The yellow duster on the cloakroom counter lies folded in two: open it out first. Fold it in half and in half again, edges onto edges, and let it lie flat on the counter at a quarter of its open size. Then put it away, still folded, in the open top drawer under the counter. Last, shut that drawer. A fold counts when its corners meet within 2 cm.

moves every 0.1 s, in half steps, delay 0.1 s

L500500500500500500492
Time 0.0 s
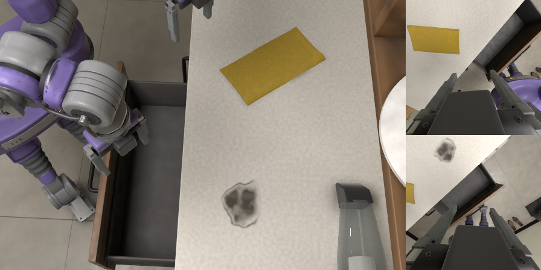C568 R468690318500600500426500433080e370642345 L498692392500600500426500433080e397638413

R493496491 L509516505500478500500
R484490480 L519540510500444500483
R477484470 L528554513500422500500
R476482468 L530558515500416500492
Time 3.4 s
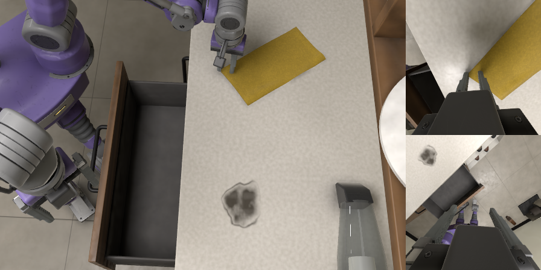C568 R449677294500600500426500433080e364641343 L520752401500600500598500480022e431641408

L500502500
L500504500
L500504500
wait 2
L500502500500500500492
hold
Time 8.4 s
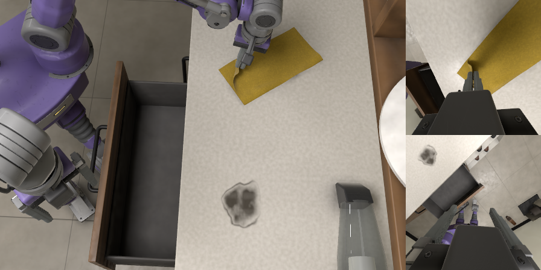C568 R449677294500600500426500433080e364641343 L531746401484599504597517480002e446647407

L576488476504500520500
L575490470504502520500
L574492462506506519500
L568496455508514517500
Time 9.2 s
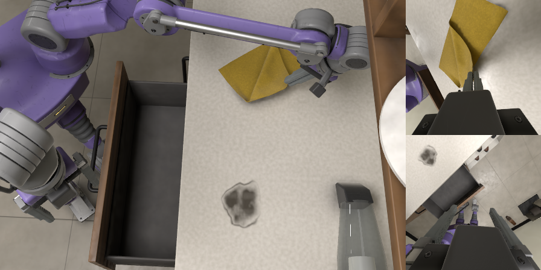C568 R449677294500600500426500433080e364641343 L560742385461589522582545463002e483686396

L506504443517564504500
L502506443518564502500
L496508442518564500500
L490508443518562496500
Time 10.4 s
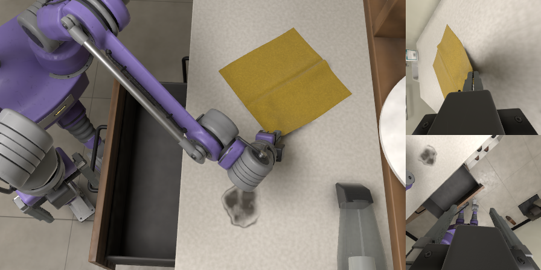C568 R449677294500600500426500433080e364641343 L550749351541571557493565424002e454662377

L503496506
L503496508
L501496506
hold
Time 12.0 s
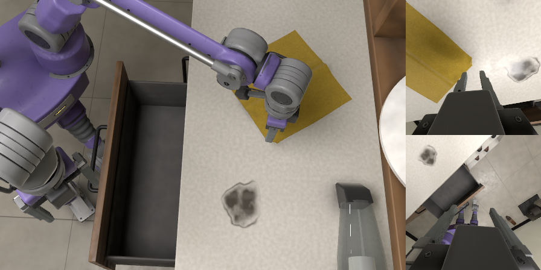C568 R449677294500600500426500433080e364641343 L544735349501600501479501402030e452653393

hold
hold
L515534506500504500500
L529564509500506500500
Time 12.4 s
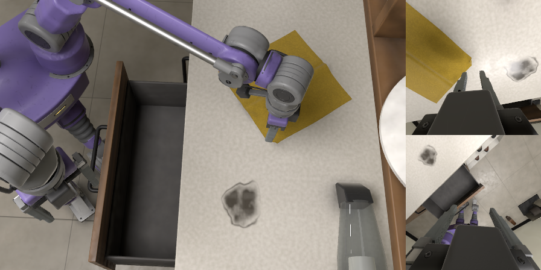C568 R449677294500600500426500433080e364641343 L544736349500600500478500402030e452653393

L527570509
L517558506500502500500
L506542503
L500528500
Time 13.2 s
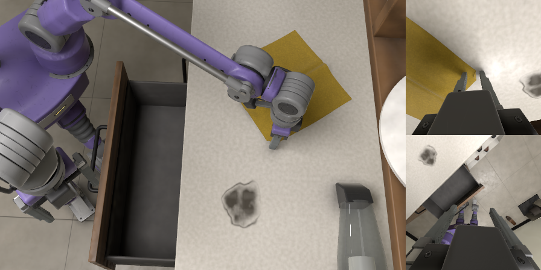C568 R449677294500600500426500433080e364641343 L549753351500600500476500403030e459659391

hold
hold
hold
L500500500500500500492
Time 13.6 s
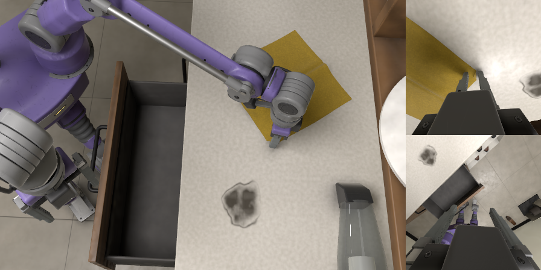C568 R449677294500600500426500433080e364641343 L549753351500600500476500403023e459659391

hold
hold
hold
L500500500500500500493
hold
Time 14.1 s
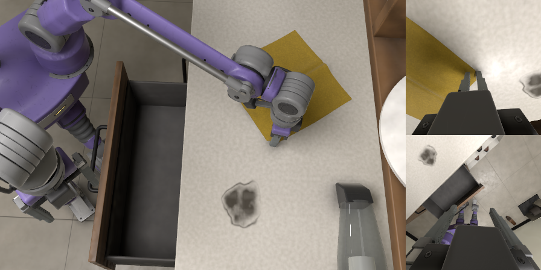C568 R449677294500600500426500433080e364641343 L549753351500600500476500403015e459659391

L500500500500500500503
hold
L500500500500500500495
hold
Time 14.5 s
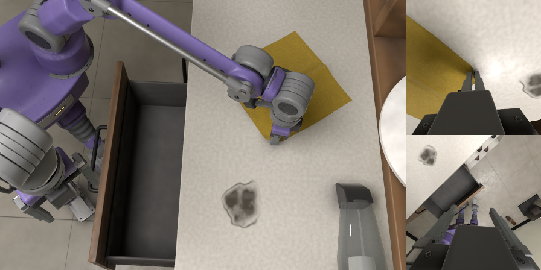C568 R449677294500600500426500433080e364641343 L549753351500600500476500403008e459659391

hold
hold
hold
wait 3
L502494504496500500500
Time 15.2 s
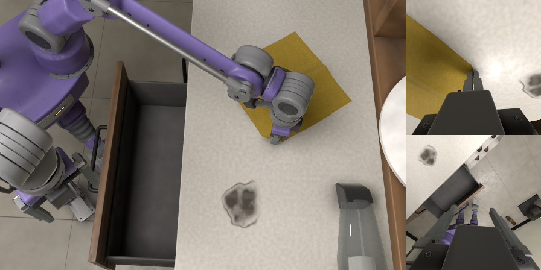C568 R449677294500600500426500433080e364641343 L549753351500600500476500403002e459659391

L505486510488500501500
L507482511482500504500
L507480511483500506500
L507484509486500503500
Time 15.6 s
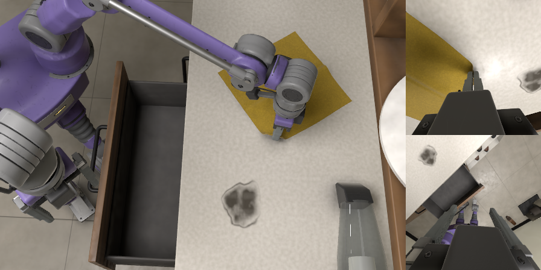C568 R449677294500600500426500433080e364641343 L550750352498600491476491403002e459658393

L505492506
L500498502496500500500
hold
L500500500
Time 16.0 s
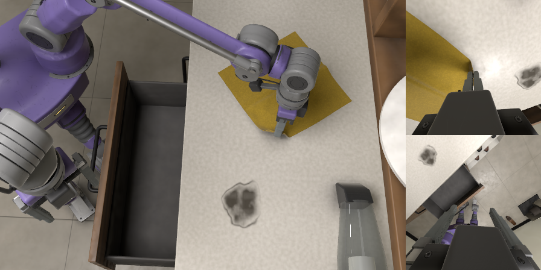C568 R449677294500600500426500433080e364641343 L551748353497599486476486404002e459657395

hold
hold
L511490531488500503500
L523480564475500507500
L525478580469500509500
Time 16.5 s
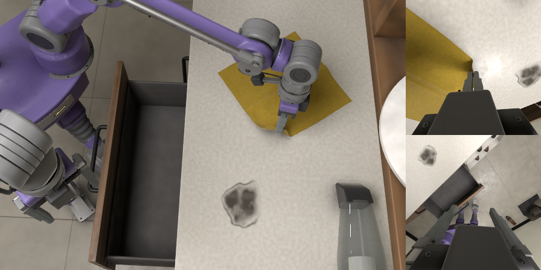C568 R449677293500600500426500433080e364641343 L553747358495598480476480405002e459657396

L521484580471500509500
L515488581473500507500
R500500498 L511490581473498507500
L501492584473496507500
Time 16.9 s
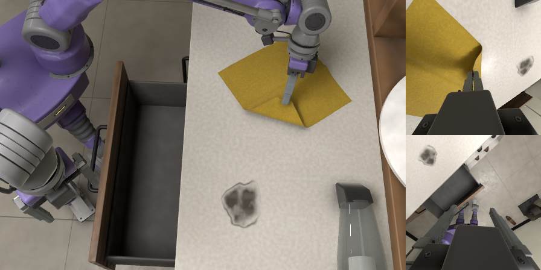C568 R449677294500600500426500433080e364641343 L557743375490591460478459412002e463658406

L493492583474488505500
L478494573480468502500
L462494558484448502500
L449494546490438501500
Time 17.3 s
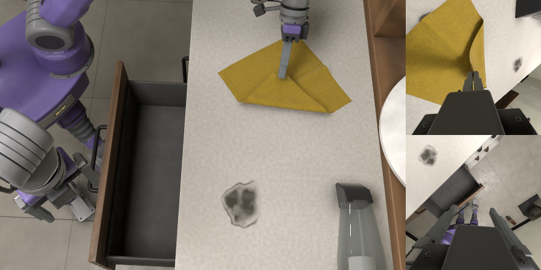C568 R449677294500600500426500433080e364641343 L554742392496582443494443418002e462656414

L444492538494434501500
L443492530498432500500
L440492521500432500500
L437492513500432500500
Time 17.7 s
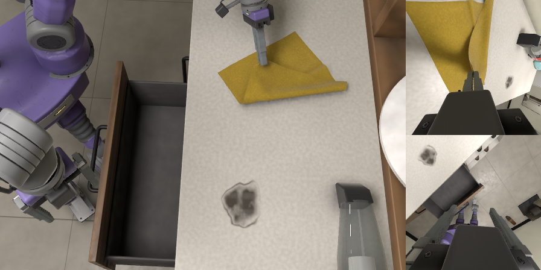C568 R449677294500600500426500433080e364641343 L542740399525580445533440427002e442644414

L436492505500432500500
L437496497500432500500
L440500488500434500500
L442504484500436500500
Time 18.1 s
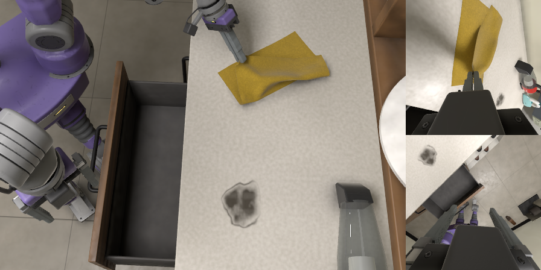C568 R449677294500600500426500433080e364641343 L528739400549580464564440453002e415638409

L444510484500438500500
L459532494500456500500
L477556509498478500500
L489550511
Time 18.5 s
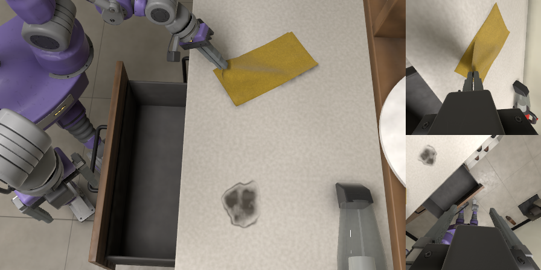C568 R449677294500600500426500433080e364641343 L518744398559580485577439479002e397638411

L495528507
hold
hold
L500500500
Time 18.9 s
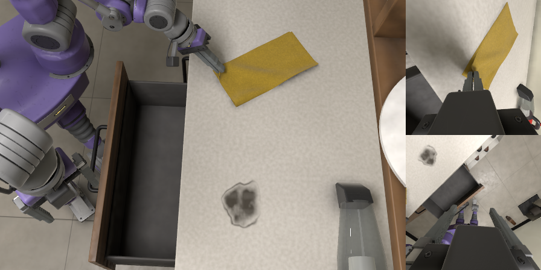C568 R449677294500600500426500433080e364641343 L517749399559580485577440481002e403638411

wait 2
L500500500
hold
L496500504
L491500507500500500510
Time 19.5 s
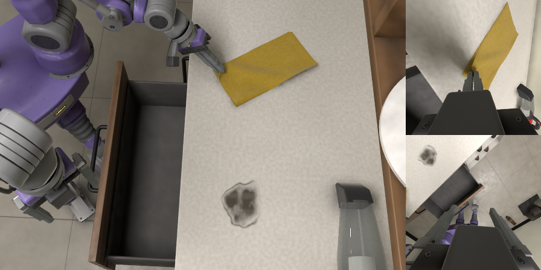C568 R449677294500600500426500433080e364641343 L517749399558580485577440480002e403638411

L494498505
L502494502500498500513
L510492499
L510492497502502500500
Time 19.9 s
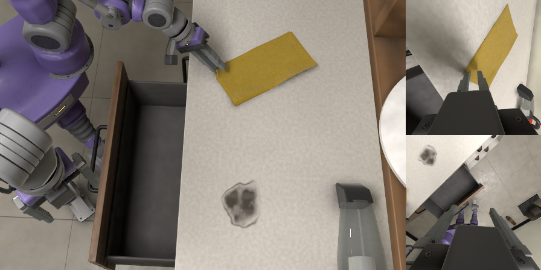C568 R449677294500600500426500433080e364641343 L516749400559580485577440481019e401638411

L502472502506516501500
L495444507512534503500
L509450505521556506500
L534476500527574507500
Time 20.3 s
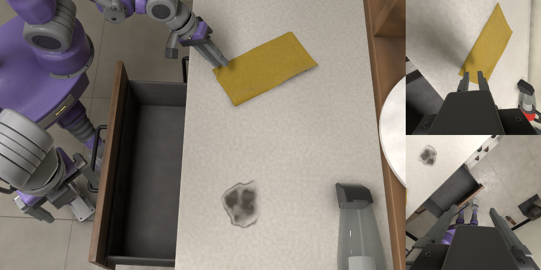C568 R449677294500600500426500433080e364641343 L517742400556581482575442469019e396638410

L554492498531584507500
L556496500531586509503
L552496500531586509500
L551494505533586507500
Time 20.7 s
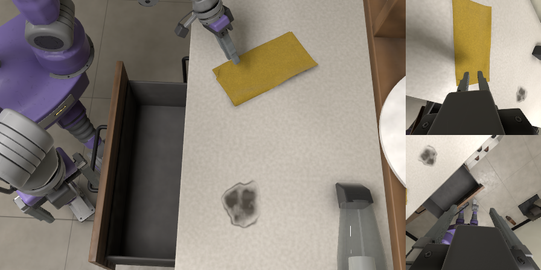C568 R450677294500600500426500433080e364641343 L526739400537589473544458421019e412638409

L553494504533586507500
L553494506533586509500
L553494506531586509500
L553494508531586509500
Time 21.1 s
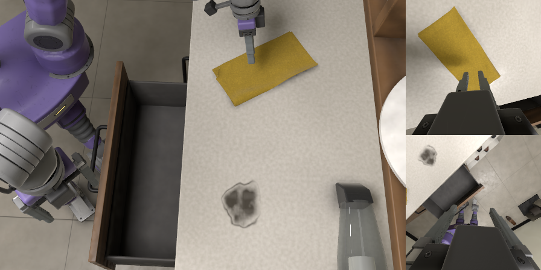C568 R449677294500600500426500433080e364641343 L537737402515597479487481403022e431641410

L557494510531586507500
L563496509527586505500
L576500510518588502500
L586504511510590499500
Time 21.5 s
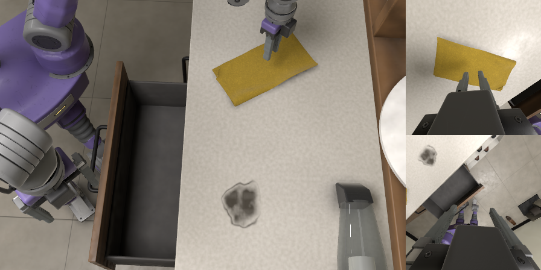C568 R449677294500600500426500433080e364641343 L550736404501600496431498428022e449648409

L592506512504592500500
L596508514500592500500
L590508512500584498500
L577508510500572498500
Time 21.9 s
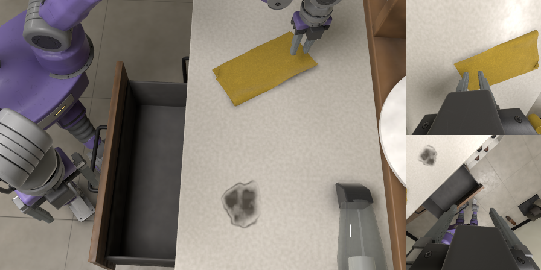C568 R449677294500600500426500433080e364641343 L569737406499600500401499488022e467660409

L551504505500548498500
L525502503500524498500
L508500501500510498500
hold
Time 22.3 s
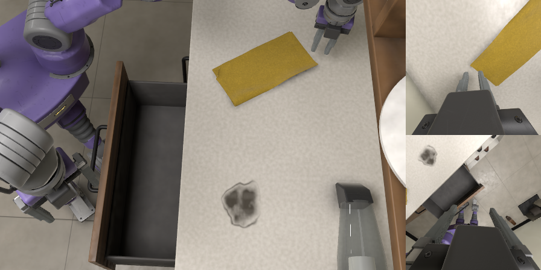C568 R449677294500600500426500433080e364641343 L581738408499600500403499525022e477671411

hold
L494530497
L487558493
L489560493
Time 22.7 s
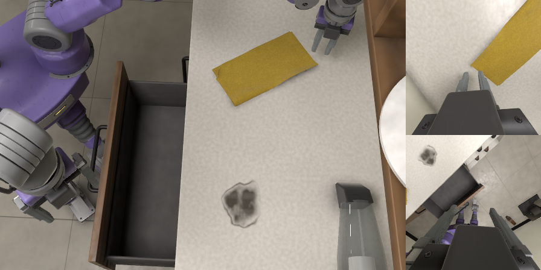C568 R449677294500600500426500433080e364641343 L581741407500600500404500527022e477671410

L494548497
L498536498
L500526500
L500514500
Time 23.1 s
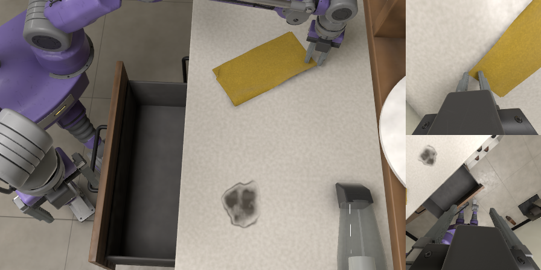C568 R449677294500600500426500433080e364641343 L579751406500600500404500527022e476671410

hold
L500504500498500500492
hold
hold
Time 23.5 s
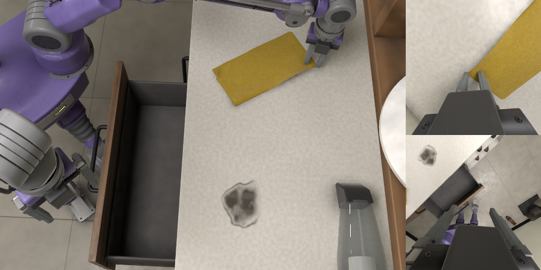C568 R449677294500600500426500433080e364641343 L579753406500600500404500527022e477671410

hold
L502504500
hold
L502504500500500500494
hold
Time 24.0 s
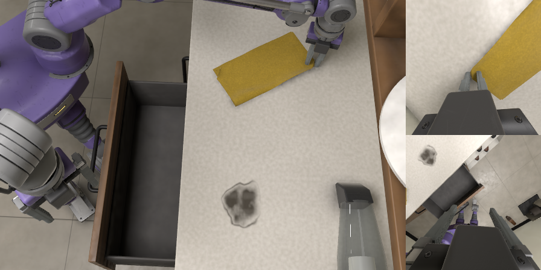C568 R449677294500600500426500433080e364641343 L579753406500600500404500527015e477671410

hold
hold
L502504500500500500495
hold
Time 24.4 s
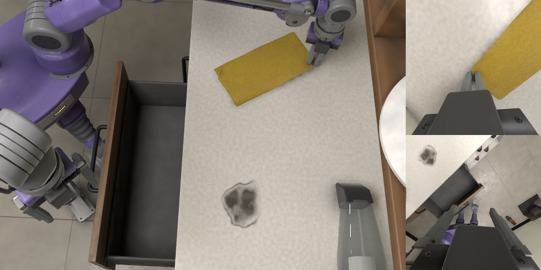C568 R449677294500600500426500433080e364641343 L579753407500600500404500527003e477671410

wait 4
L498498502497500494500
L489486507496500484500
L479476510494500479500
L477470511494500479500
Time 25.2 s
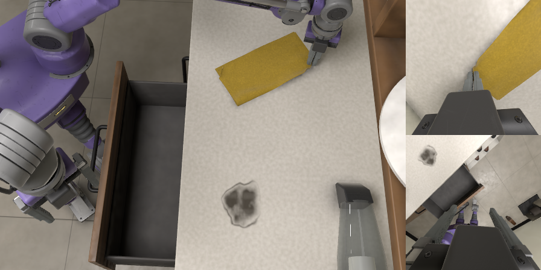C568 R449677294500600500426500433080e364641343 L578752407505600498404505527002e473667410

L483476508496500484500
L492488505499500492500
L498496502500500496500
hold
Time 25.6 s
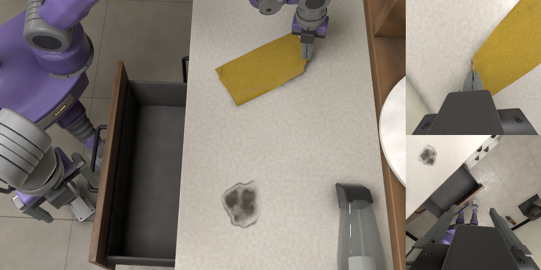C568 R449677294500600500426500433080e364641343 L574747409517599496405517526002e464658411

hold
hold
hold
L471490511494500485500
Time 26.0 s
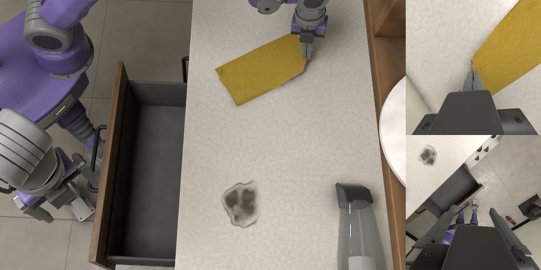C568 R449677294500600500426500433080e364641343 L574747409517598495405518526002e463657411

L440478523491502469500
L420472525488500463500
L420476521488500463500
L421484515490500465500
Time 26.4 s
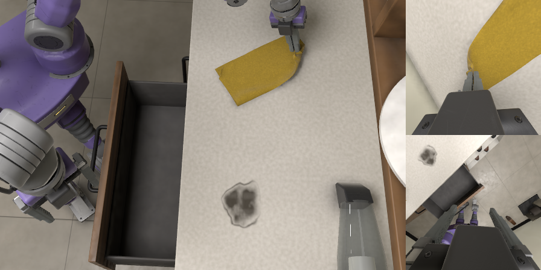C568 R449677294500600500426500433080e364641343 L564743412535593490410536525002e447646411

L421490511490500467500
L418490503493494469500
L421492494493486471500
L434498483496470478500
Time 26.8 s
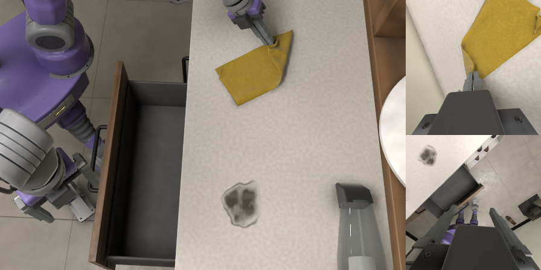C568 R449677294500600500426500433080e364641343 L546740415558580485422560521002e424639410

L451500473499456486500
L460502466501452490500
L466502465499452492500
L470502465499452494500
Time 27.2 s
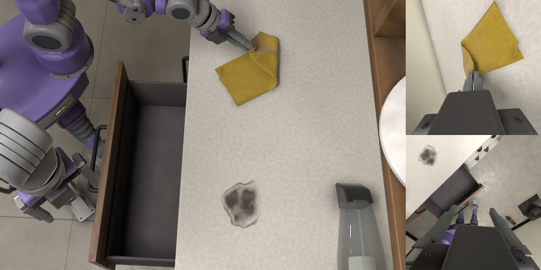C568 R449677294500600500426500433080e364641343 L534740409569572502428569499002e409637410

L474504461500446498500
L475508454500438500500
L480508448500432500500
L484510443500430500500
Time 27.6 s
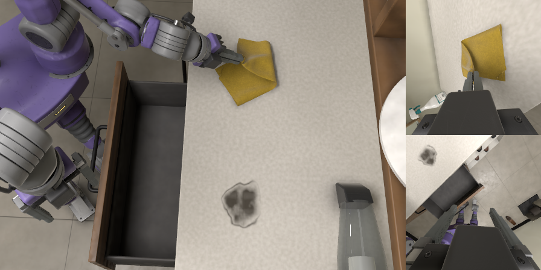C568 R449677294500600500426500433080e364641343 L528741401565570529436571472002e412637411

L492516443500430500500
L500522444500430500500
L506528445500430502500
L510532445498430502510
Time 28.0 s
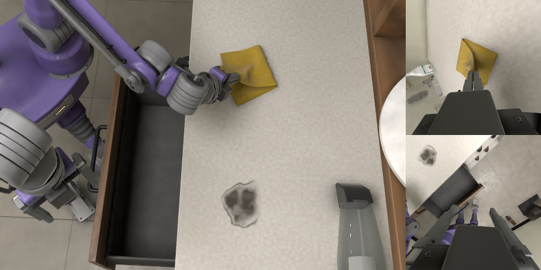C568 R449677294500600500426500433080e364641343 L526744388543569557459572444002e431642399

L512522461498448502500
L507506487500476500514
L503494506
L501492510
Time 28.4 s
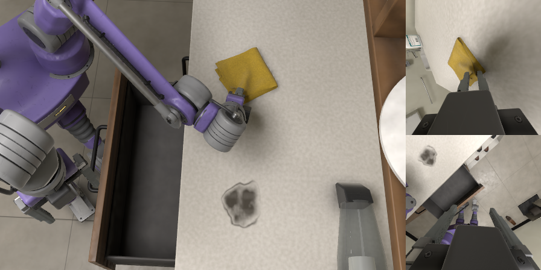C568 R450677293500600500426500433080e364641343 L528748380519570569481572433020e445651388

L501494506
hold
hold
hold
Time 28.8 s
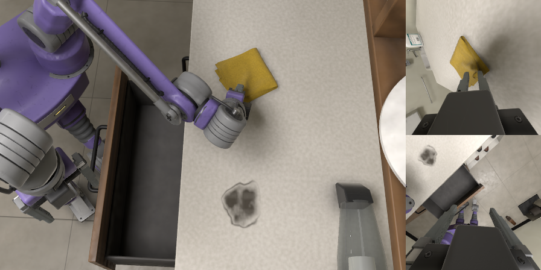C568 R449677294500600500426500433080e364641343 L528747381520570569481572433020e445651389

L495468494489512509503
L491442493478526518510
L492448519465542528500
L497470549454552537516
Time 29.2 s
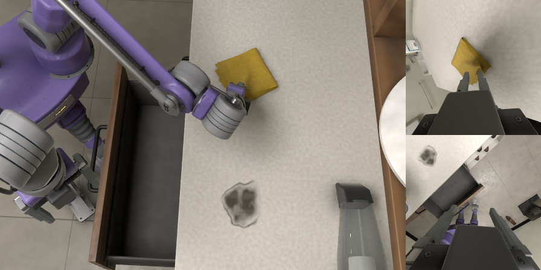C568 R449677294500600500426500433080e364641343 L527740380521576561470565430021e439646394

L499480563450558540500
L499480563450558538505
L496478555453554535500
L495478547459546531500
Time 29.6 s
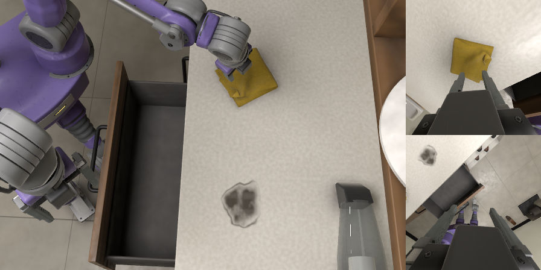C568 R449677294500600500426500433080e364641343 L526735392513597523429525434042e425639407

L495486531474532521500
L500496514487516509500
L500500504
hold
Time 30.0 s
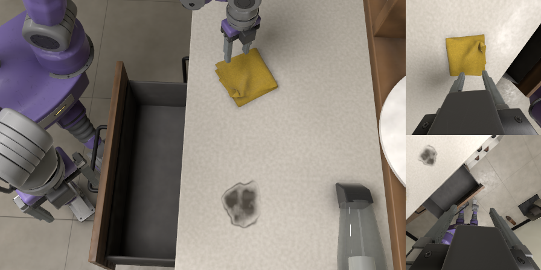C568 R449677294500600500426500433080e364641343 L525732399500600500413500451042e426640408

hold
hold
L500534484502500500482
L501568468502500500470
